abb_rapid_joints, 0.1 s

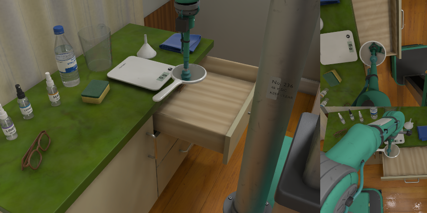R joints -60 17 27 81 -17 64 40, 341 482 228, 0 0 -100, 4 -100 0, 0. Torso joints 310. Camera -424 122 757, 68 41 -61, 49 -87 -4
MoveAbsJ [-59.7,17.2,27.4,81.4,-17.2,63.5,40.4], vmax, fine, tool0;
g_MoveTo 0.0;
Set_torso [309.8];

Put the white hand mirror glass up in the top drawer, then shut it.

MoveAbsJ [-56.6,19.3,26.4,79.8,-17.5,64.1,29.2], vmax, fine, tool0;
